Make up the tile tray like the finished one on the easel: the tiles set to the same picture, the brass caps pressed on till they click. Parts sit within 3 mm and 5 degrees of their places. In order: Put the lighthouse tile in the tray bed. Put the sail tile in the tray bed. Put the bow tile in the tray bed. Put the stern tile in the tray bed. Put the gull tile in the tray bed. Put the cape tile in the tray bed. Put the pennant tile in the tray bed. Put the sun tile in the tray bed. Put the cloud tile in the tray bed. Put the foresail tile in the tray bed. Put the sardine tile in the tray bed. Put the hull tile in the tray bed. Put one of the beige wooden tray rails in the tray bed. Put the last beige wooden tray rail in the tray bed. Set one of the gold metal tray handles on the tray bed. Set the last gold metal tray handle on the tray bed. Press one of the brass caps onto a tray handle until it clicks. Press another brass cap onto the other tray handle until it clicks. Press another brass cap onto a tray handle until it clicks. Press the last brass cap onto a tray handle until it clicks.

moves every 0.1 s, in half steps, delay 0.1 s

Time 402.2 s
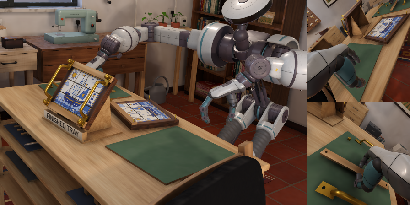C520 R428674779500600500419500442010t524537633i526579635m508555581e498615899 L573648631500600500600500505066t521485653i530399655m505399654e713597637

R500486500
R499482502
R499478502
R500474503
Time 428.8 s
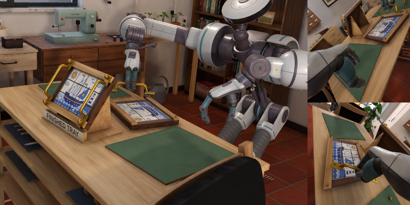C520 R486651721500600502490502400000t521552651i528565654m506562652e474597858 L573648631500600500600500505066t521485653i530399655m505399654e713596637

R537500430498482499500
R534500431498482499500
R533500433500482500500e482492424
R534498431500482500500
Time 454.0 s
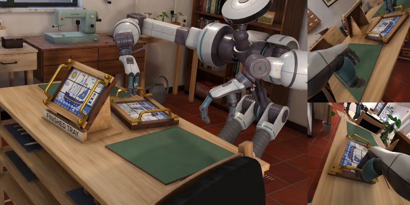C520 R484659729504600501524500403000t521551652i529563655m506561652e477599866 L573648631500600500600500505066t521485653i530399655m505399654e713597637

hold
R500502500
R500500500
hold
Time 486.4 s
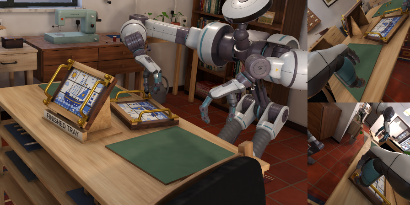C520 R506658741501600492569493428032t522532653i529584655m506584654e480601873 L573648631500600500600500505066t521485653i530399655m505399654e713597637

R498494499
R498496499
hold
hold
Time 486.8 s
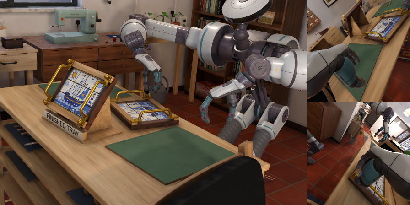C520 R506657740501600492569493428032t522532653i529584655m506584654e480601873 L573648631500600500600500505066t521485653i530399655m505399654e713597637

hold
R499496502i500501500m500501500
R499490502
R500484500
R500480500
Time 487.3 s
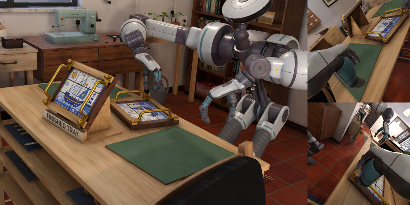C520 R506656741501600492569493428033t522532653i529584655m506585654e480601873 L573648631500600500600500505066t521485653i530399655m505399654e713597637

R497478500
R490478503
R478484507
R466492510e504510508
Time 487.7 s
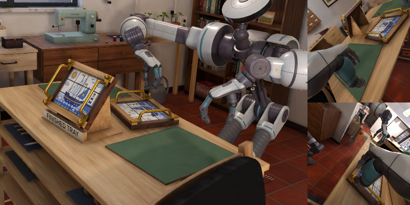C520 R504651741501600491569493428033t522532653i529585655m506585654e480600874 L573648631500600500600500505066t521485653i530399655m505399654e713597637

R454498514500498500500 Le500500500
R445502515e503510510
R436502518
R429504521503498500500
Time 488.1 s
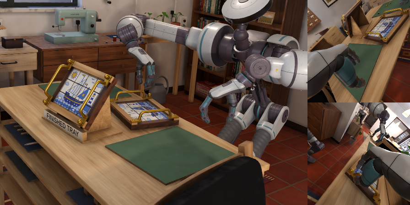C520 R494650744502600491569492428033t522532653i529585655m506585654e482602876 L573648631500600500600500505066t521485653i530399655m505399654e713597637

R417498520
R409498522
R403498527504498501500
R400498527
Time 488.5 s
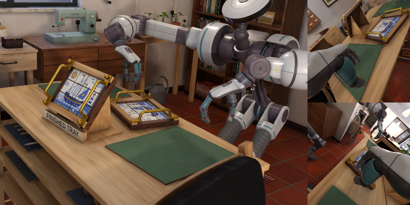C520 R478650748502600492570492429033t522532653i529585655m506585654e482602876 L573648631500600500600500505066t521485653i530399655m505399654e713597637

R398498526503498502500
R400500525503498502500
R400500527e487498476
R399500529504498501500e487498474
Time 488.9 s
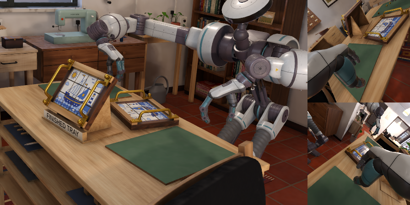C520 R454650755503600494571494430033t522532653i529585655m506585654e479601872 L573648631500600500600500505066t521485653i530399655m505399654e713597637

R399500529e483494466
R400500525503498502500
R401500526503498502500
R404498525503498502500
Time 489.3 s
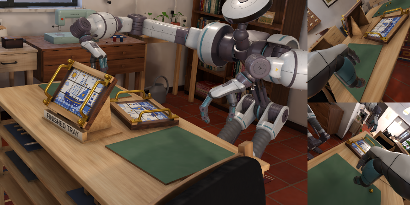C520 R433650761503600495572494431033t522532653i529585655m506585654e476599864 L573648631500600500600500505066t521485653i530399655m505399654e713597637

R406498522503498502500
R412502521503498502500
R420506520
R431512518503498502500
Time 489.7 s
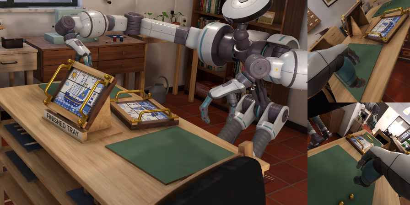C520 R416650766504600496573494432033t522532653i529585655m506585654e473598856 L573648631500600500600500505066t521485653i530399655m505399654e713597637

R446522514
R459530510503500502500
R471538506
R480542503
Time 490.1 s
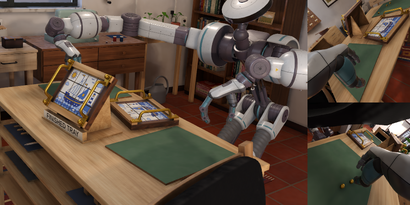C520 R403654769504600497574495433033t522532653i529585655m506585654e470598846 L573648631500600500600500505066t521485653i530399655m505399654e713597637

R492542501
R498538499
R500532500
R500528500
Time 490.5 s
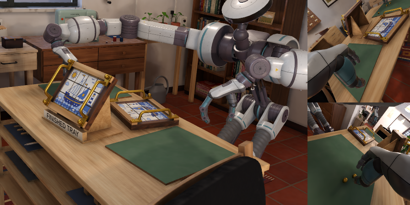C520 R401663770503600497574496433033t522532653i529585655m506585654e469601844 L573648631500600500600500505066t521485653i530399655m505399654e713597637

R500526497
R500524497
R500518500
R500514500
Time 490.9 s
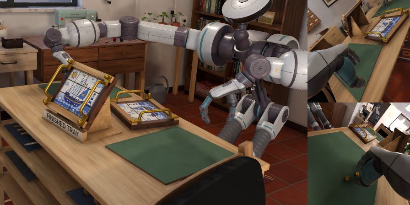C520 R401669769503600497574496433033t522532653i529585655m506585654e469603843 L573648631500600500600500505066t521485653i530399655m505399654e713597637

R500510500
R500508500
hold
hold
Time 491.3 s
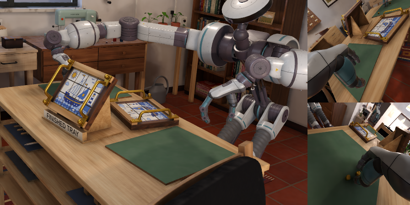C520 R401671769503600497574496433033t522532653i529585655m506585654e469604843 L573648631500600500600500505066t521485653i530399655m505399654e713597637

hold
R502502501
R502504501
R502504501
R502506501t500499500
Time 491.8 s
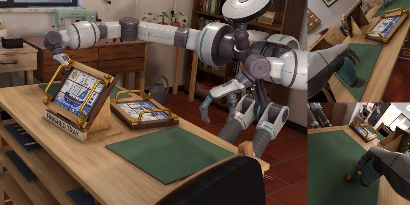C520 R401671769503600497574496433033t521532653i529585655m506585654e469604843 L573648631500600500600500505066t521485653i530399655m505399654e713597637

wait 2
R500508500
hold
Rt501499500
hold
Rt501501500i500497499m500498500
Rt501504500i500494499m500495500
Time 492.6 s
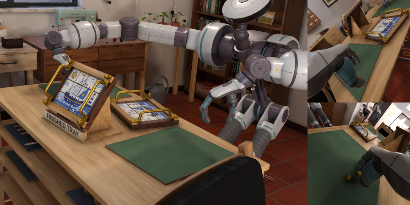C520 R401671769502600498574497433033t521531653i529584655m506585654e469604843 L573648631500600500600500505066t521485653i530399655m505399654e713597637

Ri500495500
Ri500496500m500495500
Rt501504500i500496500m500495500
Rt501505500i500495500m500495500
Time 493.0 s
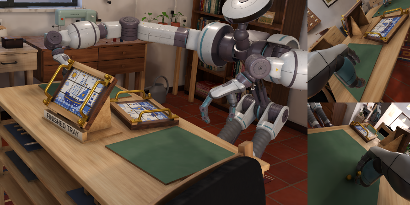C520 R401671770502600498574497433025t521533653i529578654m506578654e469604843 L573648631500600500600500505066t521485653i530399655m505399654e713597637

Rm500495500
Rt501506500i500496500m500495500
Rt501507500i500495500m500495500
Rt501508500i500495500m500495500
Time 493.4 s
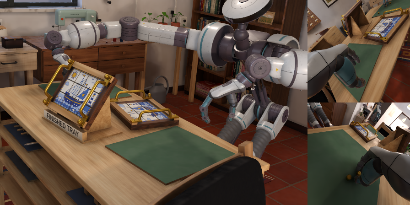C520 R401671770502600498574497433019t520534654i529573655m506573655e469603844 L573648631500600500600500505066t521485653i530399655m505399654e713597637

Rt501509499i500495500m500495500
Rt501511499i500495500m500495500
Rt501511499i500495500m500496500
Rt501507499i500498500m500499500
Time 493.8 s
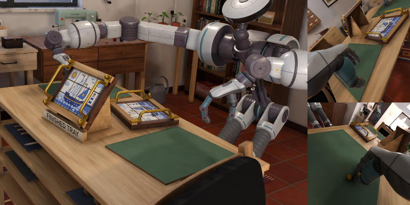C520 R401671770502600498574497433011t520535655i529567655m506567655e469603844 L573648631500600500600500505066t521485653i530399655m505399654e713597637

Rt501512497i500497499m500498499
Rt502516495i500495497m501497498
Rt502519495i500493497m501496498
hold
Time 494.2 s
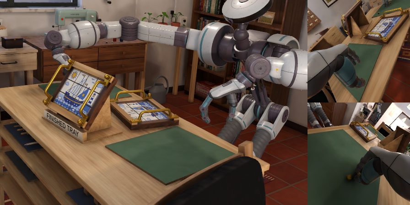C520 R401671770502600498574497433009t520537654i530565654m506566655e469603844 L573648631500600500600500505066t521485653i530399655m505399654e713597637

Rt502519495m500495498
hold
hold
hold
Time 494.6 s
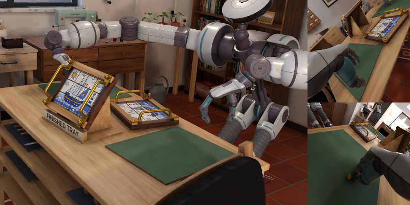C520 R401671770502600498574497433008t520537654i530565654m506566655e469603844 L573648631500600500600500505066t521485653i530399655m505399654e713597637

R504508498
R502506497
hold
R502504497
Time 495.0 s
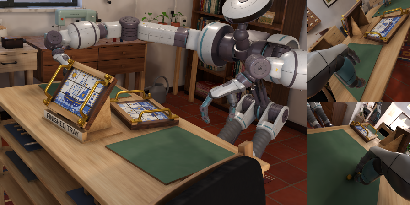C520 R401671770502600498574497433008t521538654i530565654m506566655e469603844 L573648631500600500600500505066t521485653i530399655m505399654e713597637

R501502498
R501500498
R501496498e500508503
R501494498t501514496
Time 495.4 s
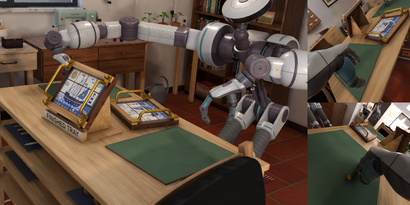C520 R401671769502600497574496433007t521539654i530566655m506567655e469604844 L573648631500600500600500505066t521485653i530399655m505399654e713597637

R500494500t501512497i500495498
R500490500
R500492500
R500494500
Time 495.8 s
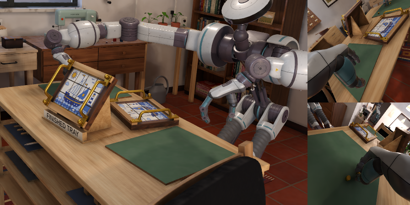C520 R401670770503600497574496433007t521539654i530566654m506567655e469604844 L573648631500600500600500505066t521485653i530399655m505399654e713597637

R498496499
hold
R501498498
hold
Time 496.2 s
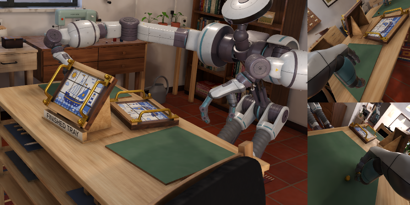C520 R401669769503600497574496433007t521539654i530566654m506567655e469604844 L573648631500600500600500505066t521485653i530399655m505399654e713597637

hold
R499496502
R500492500
R502486501
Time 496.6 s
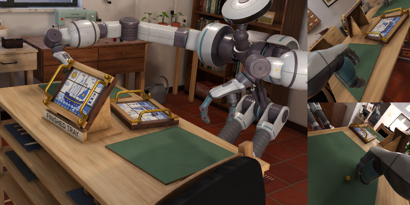C520 R401668770503600497574496433007t521539654i530566654m506567655e469604844 L573648631500600500600500505066t521485653i530399655m505399654e713597637

R502482501
R500474500
R500468500
R500462500
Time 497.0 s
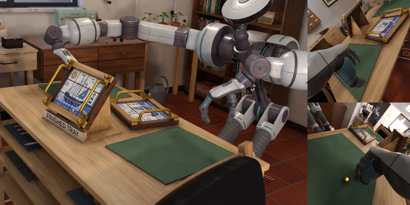C520 R401664770503600497574496433007t521539654i530566654m506567655e469602844 L573648631500600500600500505066t521485653i530399655m505399654e713597637

R500460500
R505458496
R512458494
R521464491500502500500
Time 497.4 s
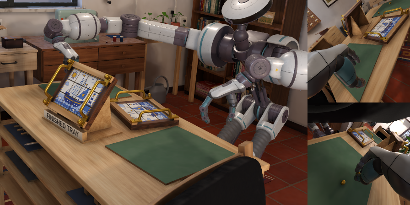C520 R402654769503600497574496433007t521539654i530566654m506567655e470598845 L573648631500600500600500505066t521485653i530399655m505399654e713597637

R531472487
R543482481t500512497m501493496
R551488477
R558494473
